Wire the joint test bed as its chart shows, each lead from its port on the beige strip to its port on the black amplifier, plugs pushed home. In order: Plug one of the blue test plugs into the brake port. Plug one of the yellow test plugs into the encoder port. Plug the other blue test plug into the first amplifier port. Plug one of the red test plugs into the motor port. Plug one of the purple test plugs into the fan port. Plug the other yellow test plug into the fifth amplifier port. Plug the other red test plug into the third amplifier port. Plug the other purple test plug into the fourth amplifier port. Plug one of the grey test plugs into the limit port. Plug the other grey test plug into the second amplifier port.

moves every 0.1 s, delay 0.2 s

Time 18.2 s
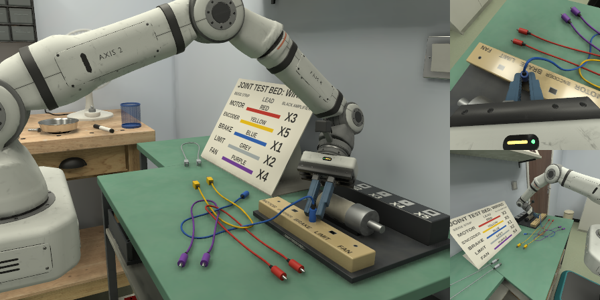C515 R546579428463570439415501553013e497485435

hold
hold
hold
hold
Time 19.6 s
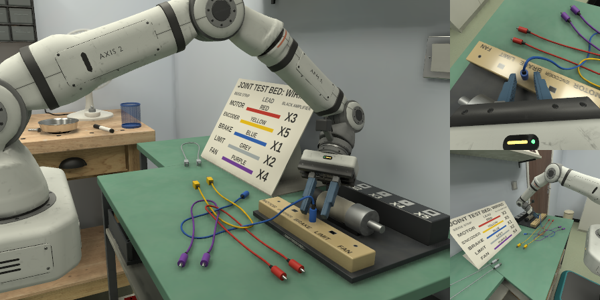C515 R546579428463571440415500553031e496484435

R515467525504496492500
R520457533506495489500
R518454537514494492500
R511459536522491498500
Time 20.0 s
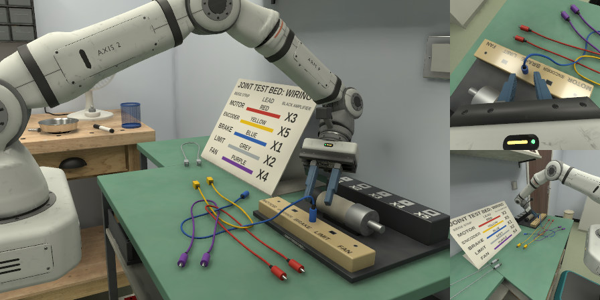C515 R549572434469575441414504550031e494480436

R497472532528488505500
R483486529530486509500
R472497527531486511500
R468501525532486511500
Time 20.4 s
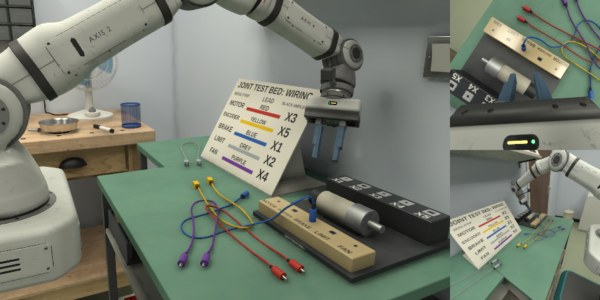C515 R554555448479590461408495539031e487469435

R465505523533487510500
R463507523533488509500
R460510523533490507500
R457511524534492504500
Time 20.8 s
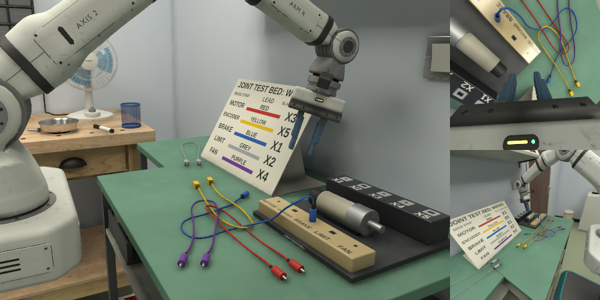C515 R542555459470595497405470512031e481459429

R453513526534494501500
R450515527534496498500
R447518529531498495500
R445520529527500491500
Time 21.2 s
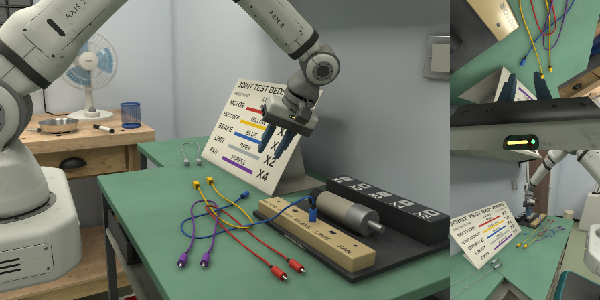C515 R525559469463586536407466485031e477452424

R445523529521500487500
R446527528514499485500
R453532524507497487500
R462535520502496490500
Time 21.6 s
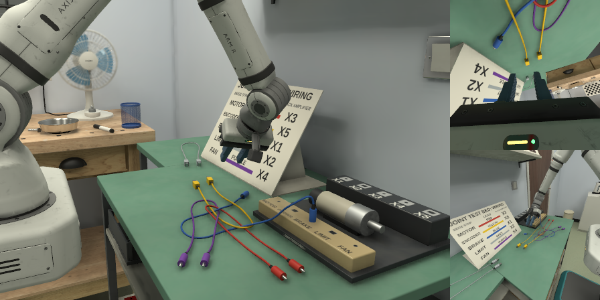C515 R503567482472570565405486473031e472448425

R476531512499497495500
R488523505
R497511501499499501500
R500504500
